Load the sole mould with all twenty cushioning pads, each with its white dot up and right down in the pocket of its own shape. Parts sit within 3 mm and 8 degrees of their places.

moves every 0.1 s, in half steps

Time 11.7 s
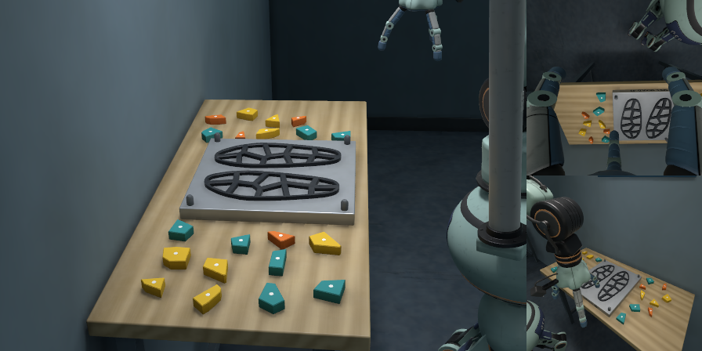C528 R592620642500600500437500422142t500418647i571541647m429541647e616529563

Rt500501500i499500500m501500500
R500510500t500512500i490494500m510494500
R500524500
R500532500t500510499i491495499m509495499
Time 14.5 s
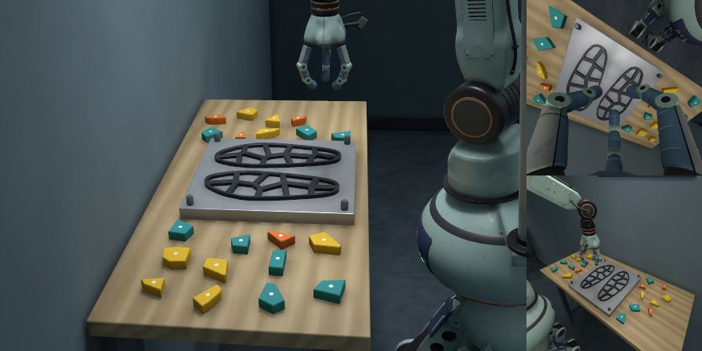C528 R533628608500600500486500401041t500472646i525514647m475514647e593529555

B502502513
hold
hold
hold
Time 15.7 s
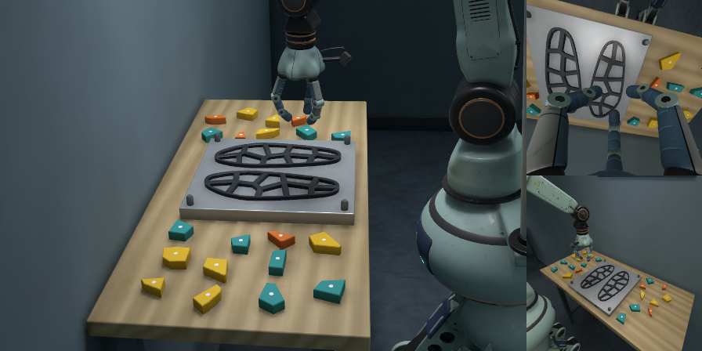C528 R519638582500600501452501412041t500472646i525514647m475514647e589530555

R439556385498550501500
R437560385498550501500
R437560385499550502500
R437558385499548502500
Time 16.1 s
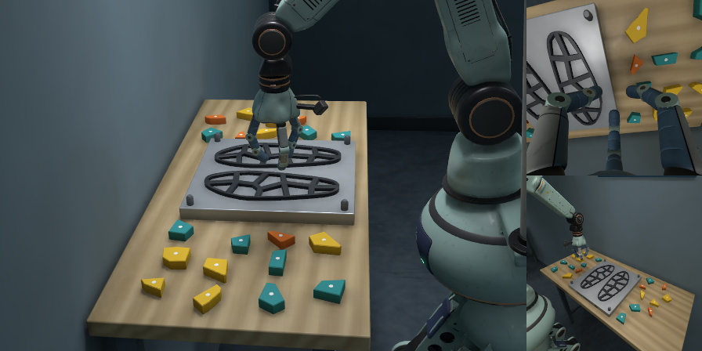C528 R505651557501600502423502436041t500472646i525514647m475514647e575533554

R437556385497548503500
R438554387497550503500
R438548387499550502500
R437540385499548502500
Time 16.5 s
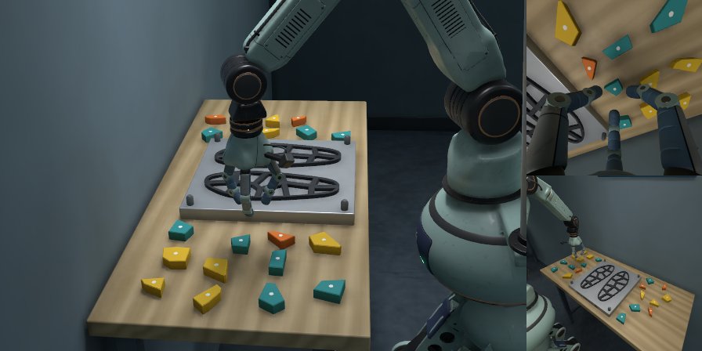C528 R492662533501600502405501467041t500472646i525514647m475514647e558541547

R437534385497548503500
R435530384497550503500
R438528387498550501500
R443534398498544501500
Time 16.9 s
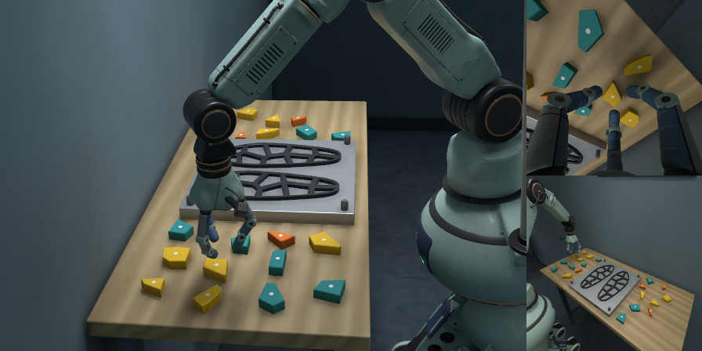C528 R478669509501600501400501503041t500472646i525514647m475514647e544553535

R451544412499538502500
R465550437499528502500
R479548463499516502500
R489540483
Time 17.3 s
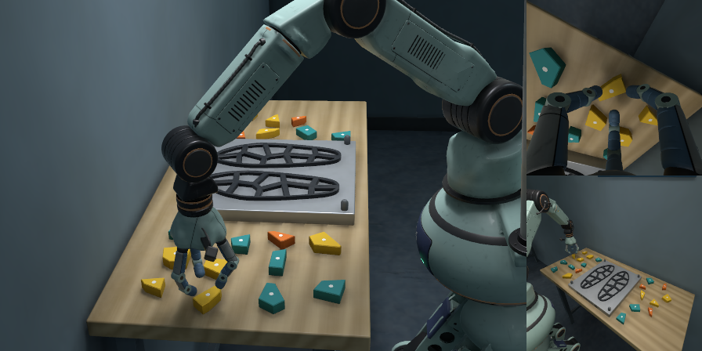C528 R472679497501600501402500521041t500472646i525514647m475514647e536564526

R494528495
R498514501498500501500
hold
hold
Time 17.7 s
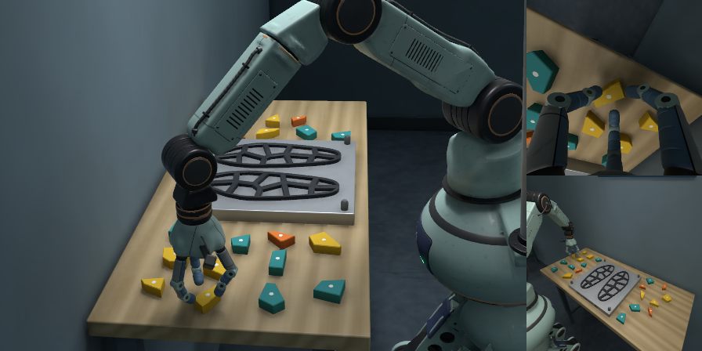C528 R471682497500600500402500521041t500472646i525514647m475514647e534566525

R502508499
R502516499499502502500
R502518499
R500516500500500500500t500505500i496498500m504498500
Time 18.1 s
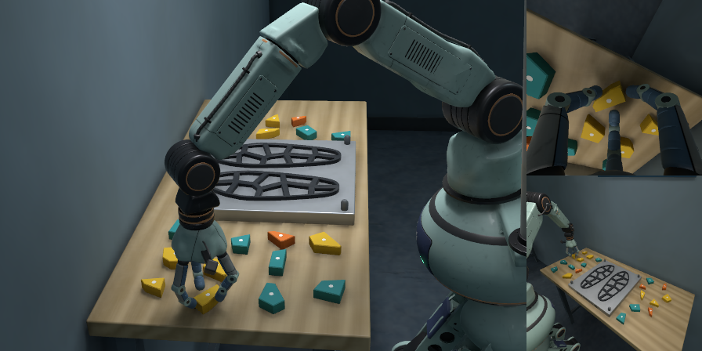C528 R471685496499600500402499522040t500472646i525514647m475514647e534567525

R500512500
R500506500t500505500i496498500m504497500
Rt500504500i496497500m504497500
Rt500506498i492495497m508495497
Rt500517492i478487487m522487487
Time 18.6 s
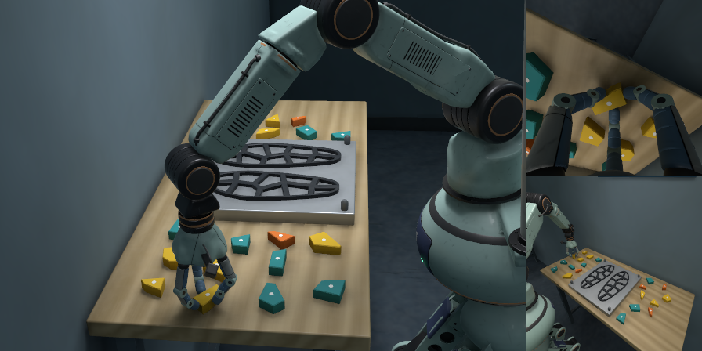C528 R471686496500600500402500521030t500477647i520511647m480512647e533568525

Rt500527484i467481475m533481475
R501498502i469482477
R501488512500492500500t500527484i468482476m533480475
R500474529500480500500t500527483i467481475m533479474
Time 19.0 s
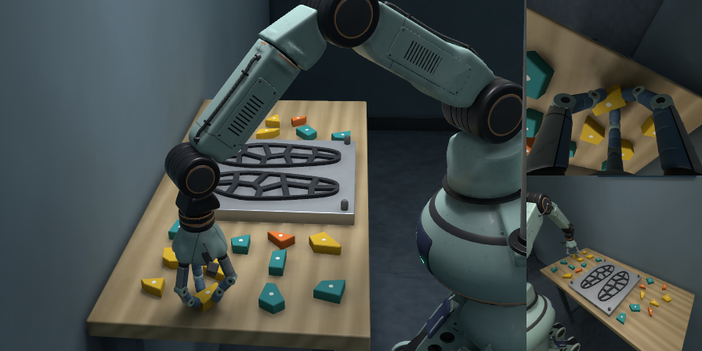C528 R472685497500600500402500519025t500480645i518510645m482512645e534567525

R502460556500462500500
R503450582500446500500t500527484
R504458605500432500500
R505472617502424499500
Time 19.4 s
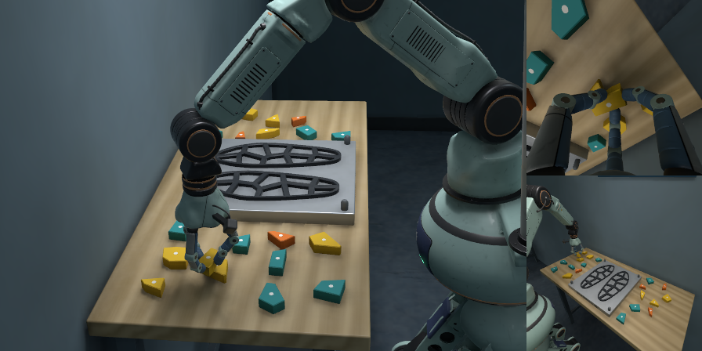C528 R472677511499600499401499488025t500480645i518510645m482512645e538559535

R504488620502420499500
R504496620502418499500
R505500624502416499500
R504500622502418499500
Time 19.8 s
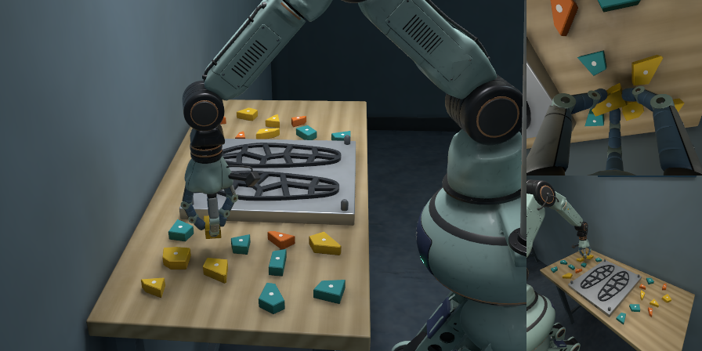C528 R474674540499600499430499429025t500480645i518510645m482512645e540555547

R504500622502418499500m533478474
R504500622502418499500
R504500622502418499500
R504500622502418499500
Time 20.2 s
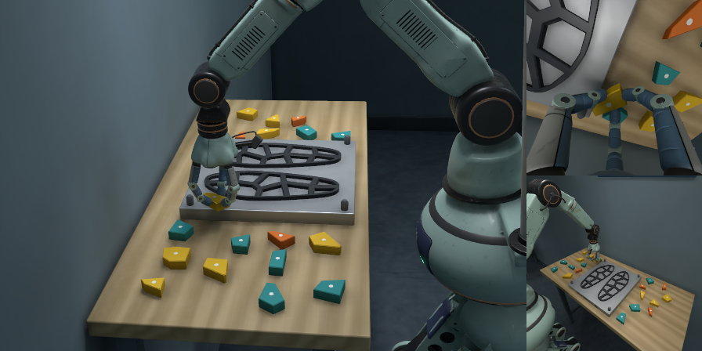C528 R475674567499600499483499401025t500480645i518510645m482512645e541554559

R504500622502418499500
R504500620502418501500i467481475m532477474
R502502608502426501500
R502502593502436499500
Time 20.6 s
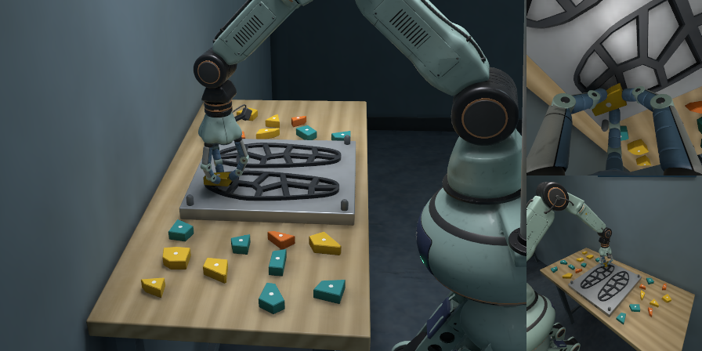C528 R476674592499600499541500409025t500480645i517511645m482511645e541556570

R502504564502456499500
R502506541502472499500
R499504519
R499502504501496502500
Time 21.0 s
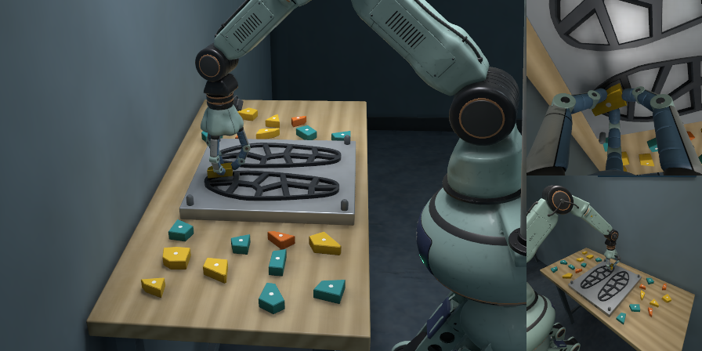C528 R477675603500600500561500421025t500480645i517511645m482511645e540559575

hold
hold
R501504502t500526485i469482477m531477475
R502510501501502502500t500525486i471483479m530478477
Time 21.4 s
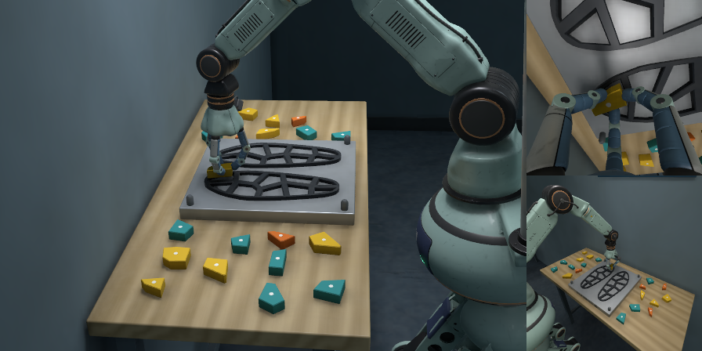C528 R477675602499600500562501421025t500480645i517511645m482511645e540559575

R502512501t500524487i472483481m528479479
R502508499t500518491i478487487m522484486
R500508500t500506497i492495496m508494496
R500506500t500499500i501501500m499500500
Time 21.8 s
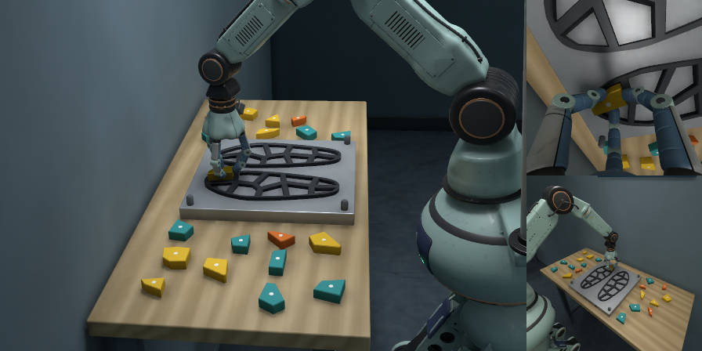C528 R477677603498600500561501421027t500478645i518510645m481511646e540559575

Rt500498500i502502500m498502500
R500500500t500498500i502502500m498502500
hold
hold
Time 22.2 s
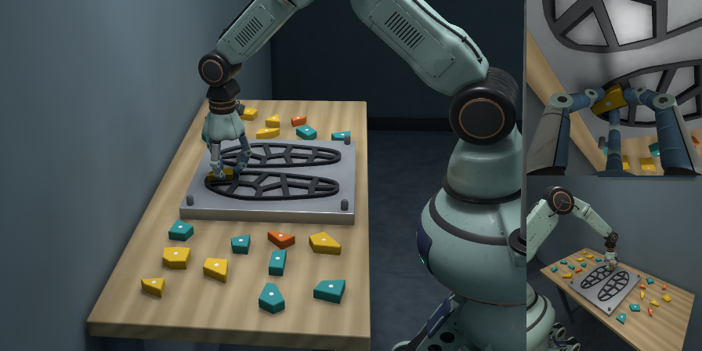C528 R477678603498600500561501421033t500476646i520512645m478513646e540559575

Rt500499500i502501500m499500500
Rt500498501i503501501m498501501
Rt500497501i503501501
R500490500
R499480498
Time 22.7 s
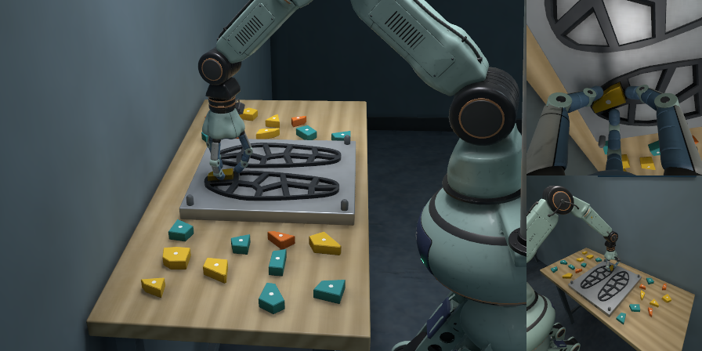C528 R477677603498600500561501421038t500473646i523514646m477514647e540559575

R496476487500502500500i501500500m499500500
R492480471499504498500t500494500i506503500m494503500
R484488446499508498500t500490500i509505500m492505500
R475496422500512500500t500492500m493504500
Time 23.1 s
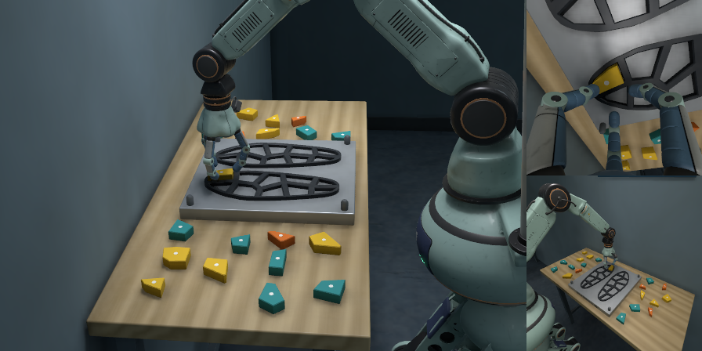C528 R474673594499600500557501418052t500465646i529517646m471517647e541557572

R470500398500516500500
R466500385500518500500
R465500381500520500500
R463500380498520499500
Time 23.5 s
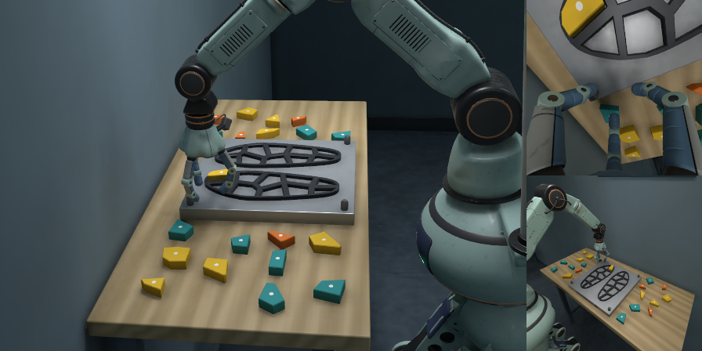C528 R467673570499600501545501411058t500463646i532519646m468518647e537558561

R465500381498520499500
R465502381500518500500
R466508383500518500500
R468516391498518501500
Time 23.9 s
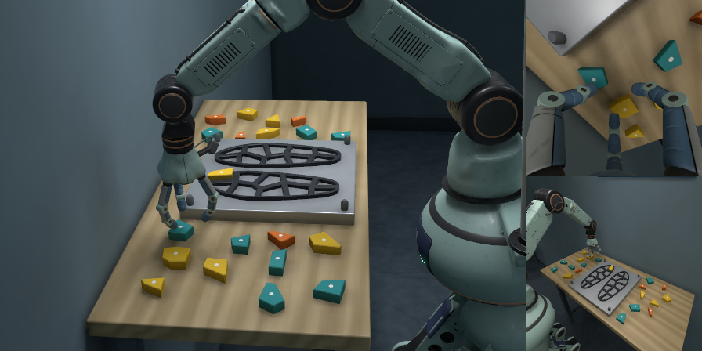C528 R459674544500600501532501405058t500463646i532519646m468518647e532563550

R472526410498514501500
R478534433498510501500
R489534462498506501500
R495526485
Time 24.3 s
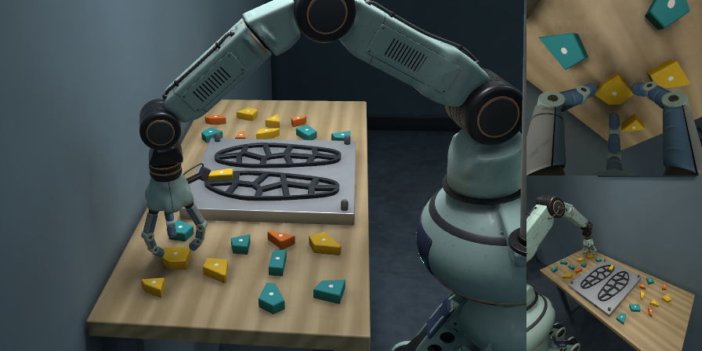C528 R455680532500600500526500403058t500463646i532519646m468518647e528570542

hold
R500504500
hold
hold
R501508502
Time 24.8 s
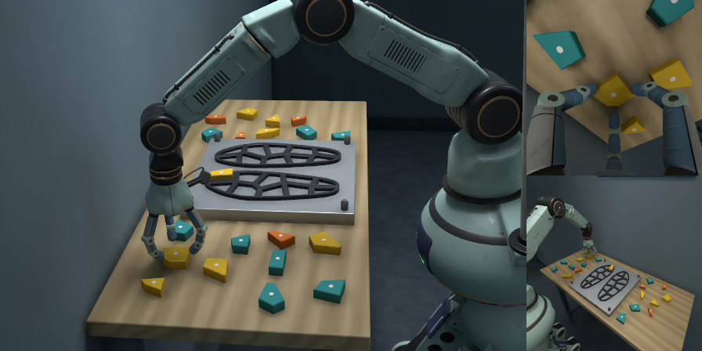C528 R455682532500600500526500403058t500463646i532519646m468518647e527571542

R501516502500502500500
R501518502
R500516500t500505500i496498500m505497500
R500512500
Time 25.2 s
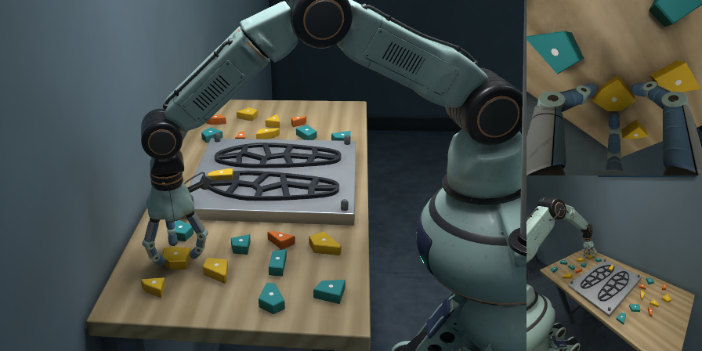C528 R455685532500600500525500403056t500464646i531518646m469518647e526573542

R500506500t500505500i496498500m505497500
Rt500505500i496498500m504498500
Rt500500501i496498500m501500500
Rt500501500i499499500m502498499
Rt500513495i486491494m517490493
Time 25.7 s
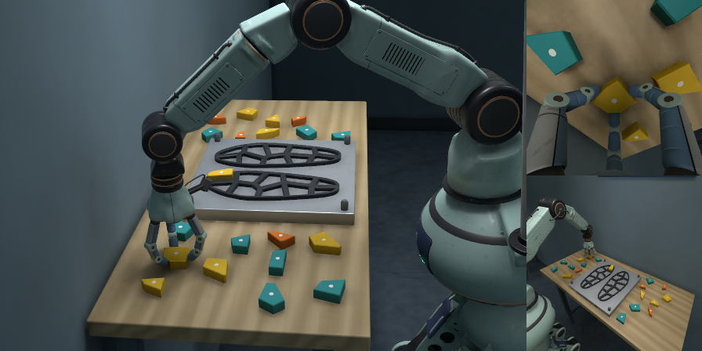C528 R455686532500600500525500403047t500469647i527516647m473516647e526573542

R500498500t500524489i473484486m530483484
R504488505500508500500t500528487i467481481m534480479
R507474510500520500500i467482481
R513460521500538500500t500527487m533479478
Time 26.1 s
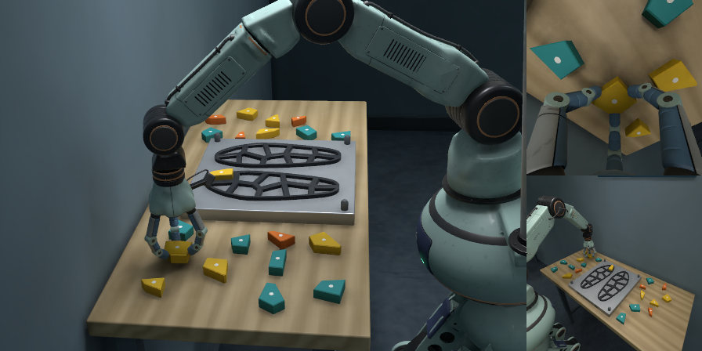C528 R456682533500600500515500401043t500471646i526515646m475515646e527571543

R517450530500554500500m533479479
R524458539500568500500t500526488
R528472544499578498500
R528488546499582498500
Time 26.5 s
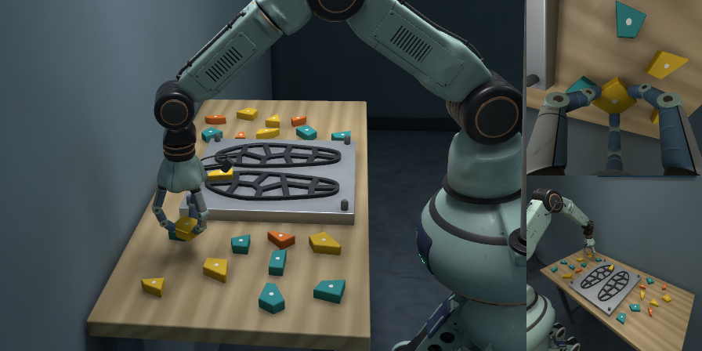C528 R461674542500600499463499407043t500471646i526515646m475515646e533563547

R526496547499582498500
R526500545500582500500
R528500546502582499500
R526500547502582499500
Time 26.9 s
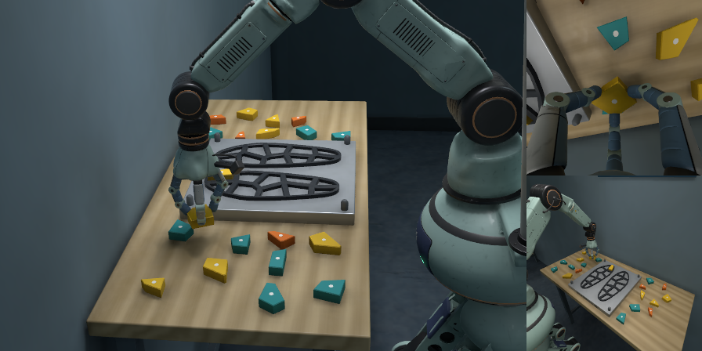C528 R466674551499600500420499440043t500471646i526515646m475515646e536558552

R526500547499582498500
R526500545500582500500
R528500544500582500500
R528500546500582500500
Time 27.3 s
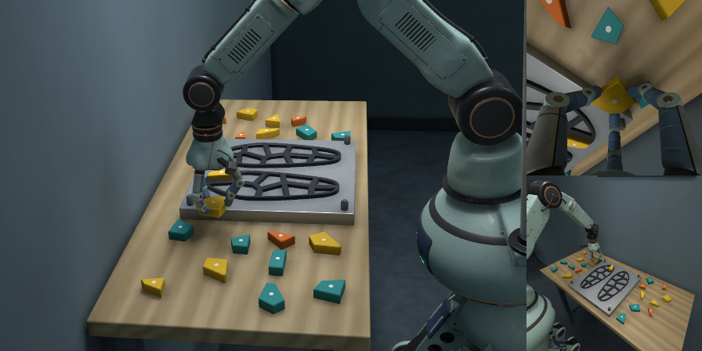C528 R473674562499600499400499505043t500471646i526515646m475515646e539555556

R526498545500580500500i467483481m533479479
R528500546499582498500
R528500546499582498500
R526500547502582499500
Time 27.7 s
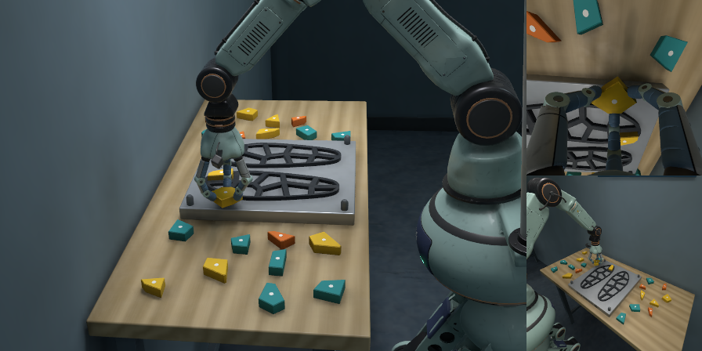C528 R479674572500600499421500561043t500471646i526515646m474515646e543553561

R528500544502582499500
R528500544502582499500
R526500545500580500500
R524500541500574500500
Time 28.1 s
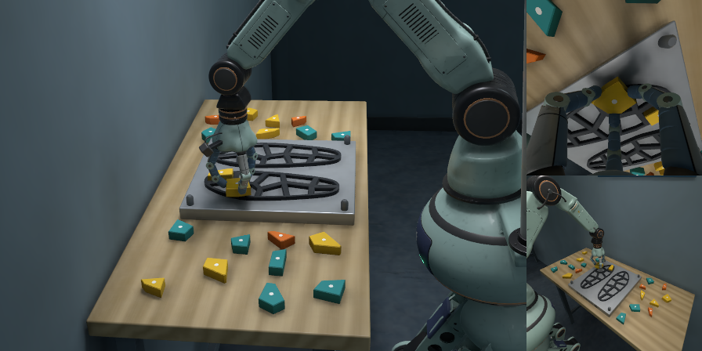C528 R485674581499600500470500595043t500471646i526515646m474515646e546551564

R521502536500564500500
R516504525502544499500
R509506516502528499500
hold
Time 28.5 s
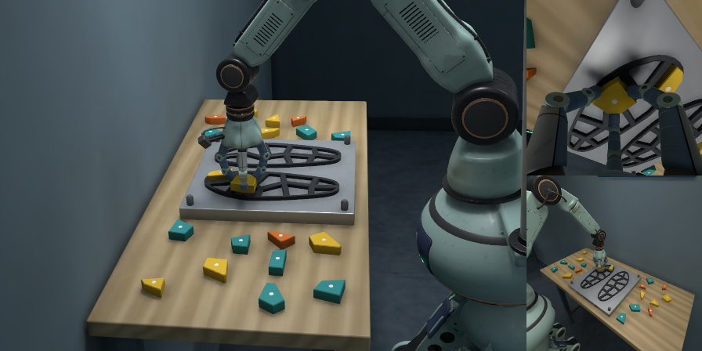C528 R488675586499600500500500600043t500471646i526515646m474515646e547550567

R501502502500504500500
hold
hold
R499504498499498498500t500524490i470485484m530481483
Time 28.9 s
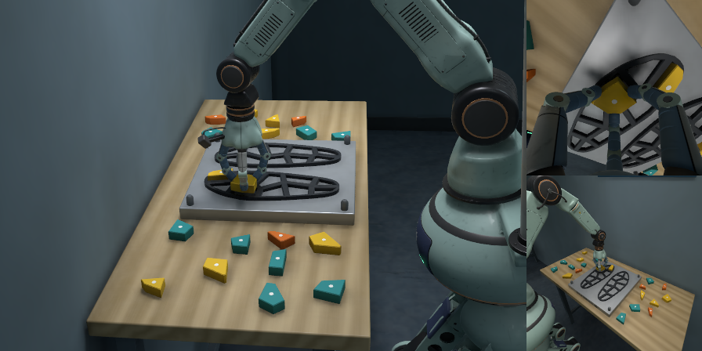C528 R488675586500600500500500600043t500471646i526515646m474515646e547550567

R498508499499500498500t500519492i475488488m525483487
R498510499t500516494i479490491m522485490
R500510500t500512496i485493494m516489493
R500508500t500504499i495497499m506496498
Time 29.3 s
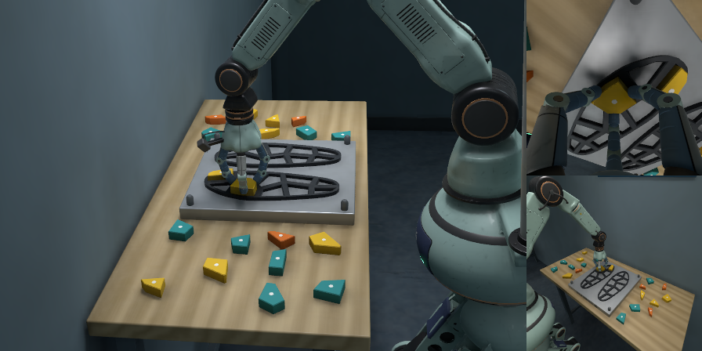C528 R488677586500600500500500600044t500470646i525516646m473515647e545552567

R500506500t500499500i501500500m500501500
R500504500t500497500i503501500m498502500
hold
hold
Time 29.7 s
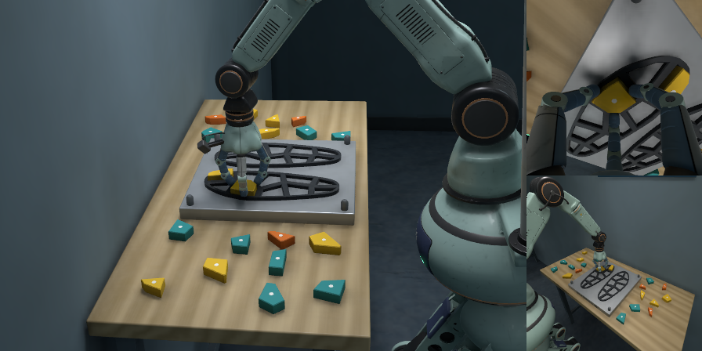C528 R488678586500600500500500600050t500468646i528517646m471517647e545552567

Rt500499500m499501500
Rt500498500i501501500
Ri502501500
R500498500m499500500
R500490500i501500501
R501480498
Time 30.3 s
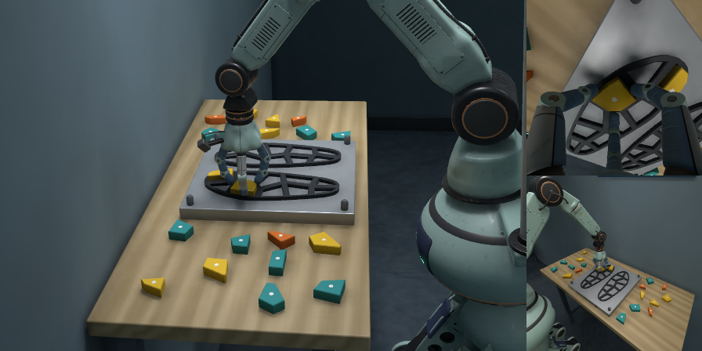C528 R488677586500600500500500600054t500465646i530518646m470517647e545552567

R505478488500494500500t500499500
R513480473500488500500m501500500
R525488449500478500500t500507499i490494497m510494497
R537496427500466500500t500503501i498498500m502499500
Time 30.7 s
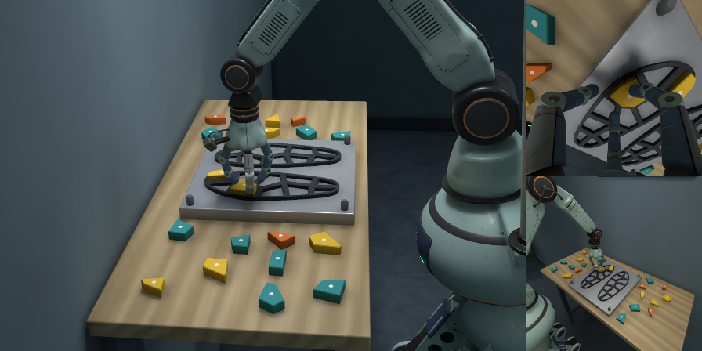C528 R492673578500600500488500599045t500468646i526515646m474515646e549548564

R548500407500456500500t500510497i486492495m514492495
R553500395499452498500t500499501i503502501m497502501
R555500390498450499500t500497501
R557500389498450499500
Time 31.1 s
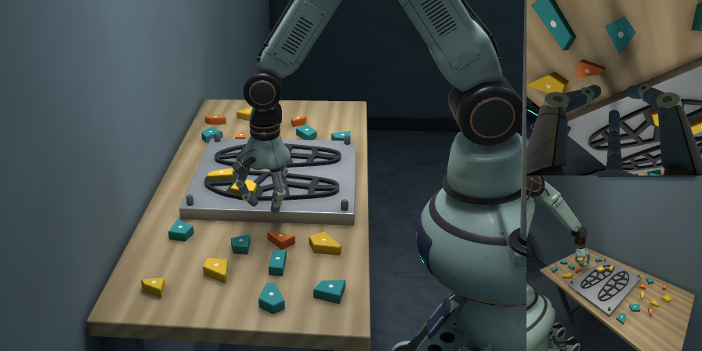C528 R503673555500600500454500589045t500469647i526515646m474515646e556542555

R557500387498450501500
R557500387498450501500
R555500390499448498500
R555500390499448498500
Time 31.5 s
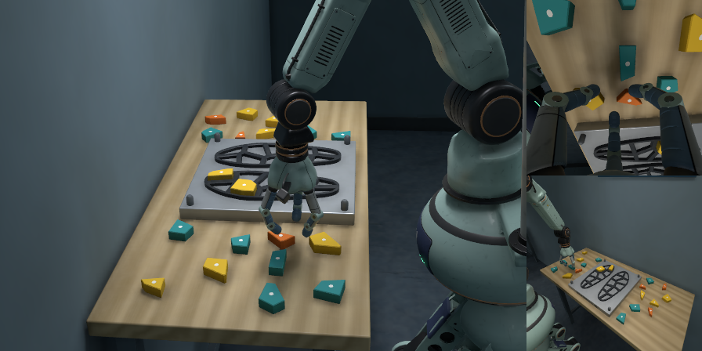C528 R513673534500600501427499568048t500468647i528516647m472516647e562539546

R555506388498450499500
R553514391498452499500
R548526400498456499500
R542534415498462499500
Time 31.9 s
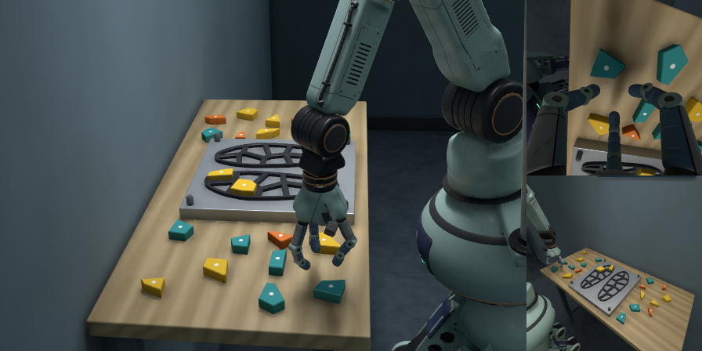C528 R525677508500600501406499535048t500468647i528516647m472516647e563540536

R530532439498472499500
R518526461498482499500
R509514483
hold
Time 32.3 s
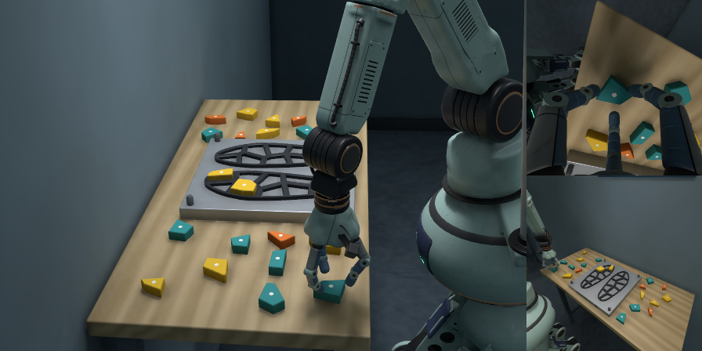C528 R529681501500600500403500524048t500468647i528516647m472516647e561542529

hold
hold
R498510499
R498518499
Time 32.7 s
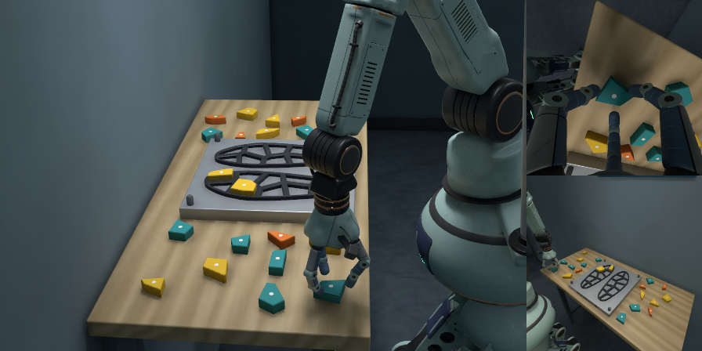C528 R529683501500600500403500524048t500468647i528516647m472516647e560543529

R500520500
R500516500t500505500i496497500m504498500
R500512500
Rt500506500i496497500m504497500
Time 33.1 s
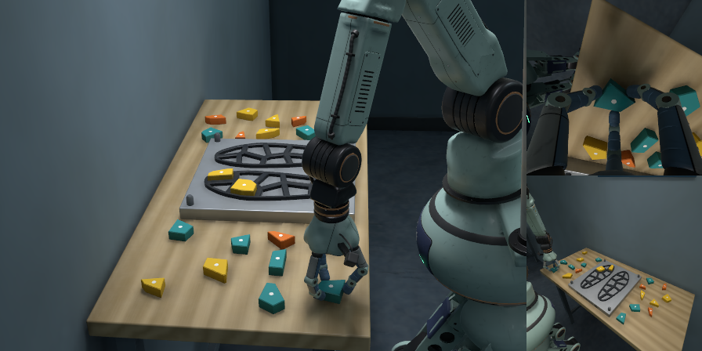C528 R529686501500600500403500524041t500472647i525514647m475514647e558545527

R500502500t500505500i496498500m504497500
Rt500507498i492496497m508495497
Rt500518492i478487488m522487488
Rt500527485i467481478m533481478
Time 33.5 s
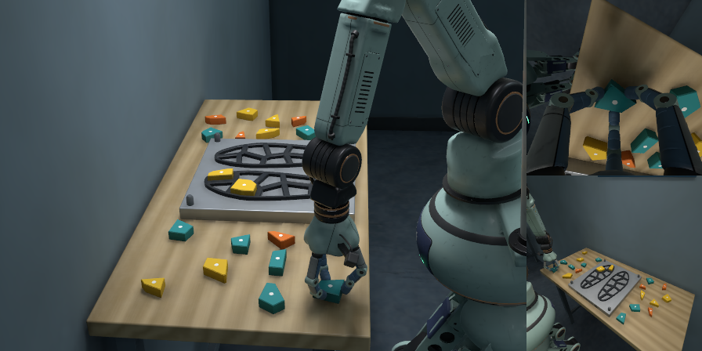C528 R529686501500600500403500524034t500476646i522512646m478513646e558545527

R499498502t500524487i470483481m530483481
R496488514500498500500m530483481
R490474530500496500500t500524487i469483480m532482479
R481458558500492500500t500525487i467482479m533481478
